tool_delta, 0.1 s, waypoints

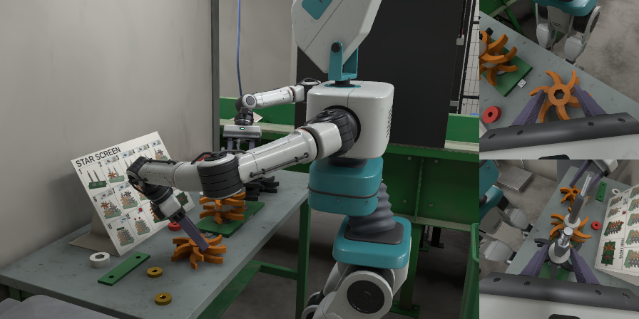R -1 483 1538, -10 82 -56, -99 0 17, 58. L -109 573 1201, 54 82 19, 34 0 -94, 76. Base. Camera 630, 0 27 96, 100 -1 0

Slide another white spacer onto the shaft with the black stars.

R500500500500501500516 L500500500501501499460 B501500500
